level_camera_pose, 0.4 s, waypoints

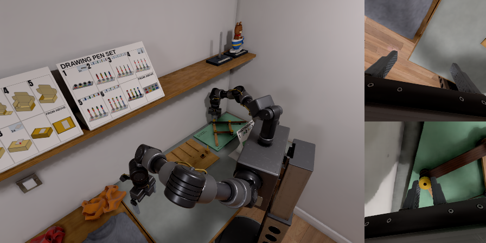R 247 1123 1528, 0 100 1, 96 0 -27, 23. L -197 840 545, 0 100 0, 49 0 87, 110. Base. Camera 1201, -2 59 80, 100 4 0
R562781632500600501596500473023 L451710386500600500549500587110 B500500500

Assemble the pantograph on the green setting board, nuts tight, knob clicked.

R562782632500600500597500474001
